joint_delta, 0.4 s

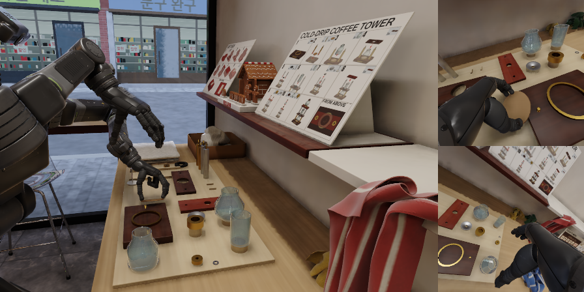R joints 109 29 -70 116 -105 106 -99, 432 -65 1090, 0 0 -100, 100 0 0, 96, tips 15 -12 123, 21 106 124, 4 106 125, -13 107 122, -28 104 102. L joints 77 72 -101 137 21 -56 114, 399 200 814, 12 -42 -90, -96 -29 0, 60, tips 15 -10 125, 24 -84 126, 6 -87 125, -10 -43 56, -22 -42 52. Torso joints 236. Base. Camera 642 -770 1281, 0 96 -27, 100 1 2

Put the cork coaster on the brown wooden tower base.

L512516507509524503483485t501484499i499507500m500508499r500500500l500500500 B500500500
